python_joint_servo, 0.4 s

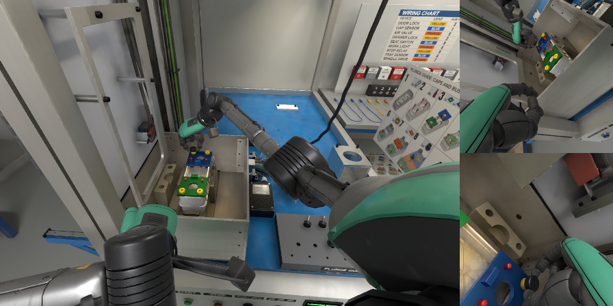R joints 60 26 -25 40 62 -66 -70, 676 -315 982, 21 -15 -97, 57 82 0, 11, tips 15 28 125, 15 62 126, 7 45 62, -10 42 56, -22 42 51. L joints 81 15 -91 130 34 -103 68, 319 -63 1072, 26 25 -93, -83 55 -9, 0, tips 33 -78 95, 29 -110 121, 5 -40 64, -10 -37 59, -22 -38 54. Torso joints 364. Base. Head -36 36. Camera 84 -51 1436, 65 -47 -60, -58 -81 2
right.servo_j([1.051, 0.446, -0.429, 0.704, 1.075, -1.151, -1.226])
right.gripper.move(0.011)
right.move_thumb(0.015, 0.028, 0.125)
right.move_index(0.015, 0.062, 0.126)
right.move_middle(0.007, 0.045, 0.062)
right.move_ring(-0.010, 0.042, 0.056)
right.move_little(-0.022, 0.042, 0.051)
left.servo_j([1.408, 0.259, -1.585, 2.277, 0.589, -1.805, 1.195])
left.gripper.move(0.000)
left.move_thumb(0.033, -0.078, 0.095)
left.move_index(0.029, -0.110, 0.121)
left.move_middle(0.005, -0.040, 0.064)
left.move_ring(-0.010, -0.037, 0.059)
left.move_little(-0.022, -0.038, 0.054)
torso.move(0.364)
base.move(0.000, 0.000, 0.000)
head.move(-0.621, 0.620)

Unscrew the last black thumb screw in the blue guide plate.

right.servo_j([0.922, 0.471, -0.482, 1.006, 0.642, -1.071, -0.312])
right.gripper.move(0.016)
right.move_thumb(0.016, 0.024, 0.125)
right.move_index(0.015, 0.067, 0.126)
right.move_ring(-0.010, 0.041, 0.056)
right.move_little(-0.021, 0.042, 0.051)
left.servo_j([1.408, 0.261, -1.585, 2.277, 0.589, -1.803, 1.194])
left.move_index(0.029, -0.109, 0.121)
left.move_ring(-0.009, -0.038, 0.060)
